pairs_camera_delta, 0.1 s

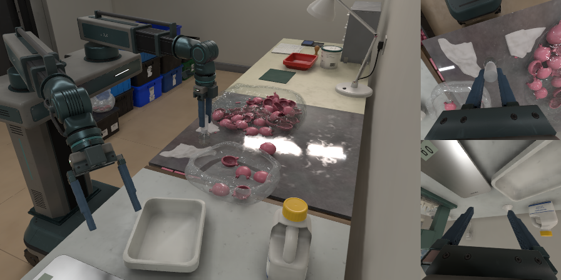R -187 146 654, 40 91 -12, 82 -29 50, 80. L -18 -64 1146, 0 86 50, 55 -42 72, 27. Camera 602, 0 -87 -50

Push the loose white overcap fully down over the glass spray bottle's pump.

R: position x=+0 y=+0 z=+0 | L: position x=+0 y=+0 z=+0 grip=-27
